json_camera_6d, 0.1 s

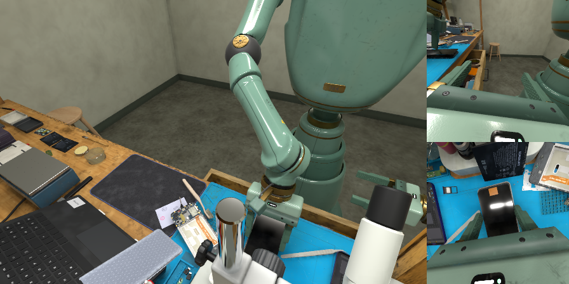R 120 221 498, -10 93 35, -89 -24 39, 69. L 392 120 579, -81 -28 51, 58 -42 70, 110. Camera 524, -5 -76 -64
{"right": {"position": [0.120, 0.221, 0.498], "rotation": [-0.445, 0.275, -0.852, -0.890, -0.242, 0.386], "gripper": 0.069}, "left": {"position": [0.392, 0.120, 0.579], "rotation": [-0.018, -0.863, -0.504, 0.582, -0.419, 0.697], "gripper": 0.110}}

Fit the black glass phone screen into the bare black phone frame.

{"right": {"position": [0.119, 0.222, 0.498], "rotation": [-0.445, 0.275, -0.852, -0.890, -0.242, 0.386], "gripper": 0.065}, "left": {"position": [0.392, 0.120, 0.579], "rotation": [-0.018, -0.864, -0.504, 0.582, -0.419, 0.697], "gripper": 0.110}}
